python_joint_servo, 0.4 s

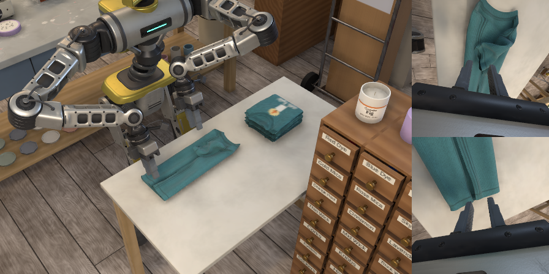R joints 80 64 -108 132 -132 68 -13, 368 -224 68, 34 1 -94, 94 3 34, 28. L joints 93 7 -114 128 -123 82 38, 302 -1 94, 39 -2 -92, 92 2 39, 30. Torso joints 429. Base. Camera 1236 -658 1139, -58 43 -70, 62 79 -2
right.servo_j([1.404, 1.119, -1.887, 2.308, -2.308, 1.181, -0.222])
right.gripper.move(0.028)
left.servo_j([1.622, 0.125, -1.987, 2.230, -2.142, 1.430, 0.668])
left.gripper.move(0.030)
torso.move(0.429)
base.move(0.000, 0.000, 0.000)

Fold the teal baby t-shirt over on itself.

right.servo_j([1.404, 1.118, -1.887, 2.308, -2.308, 1.182, -0.221])
left.servo_j([1.665, 0.199, -2.003, 2.204, -2.075, 1.295, 0.351])
left.gripper.move(0.033)
